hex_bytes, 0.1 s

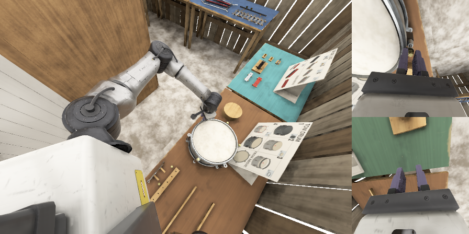R -254 734 -272, -17 93 -32, -73 9 68, 27. L 184 679 332, 0 100 1, -29 -1 96, 14. Base. Head 70 64. Camera 867, 0 90 44, 100 0 0

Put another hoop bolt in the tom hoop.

800800800800800800B677FF7FD804800800800BF4800800800800800
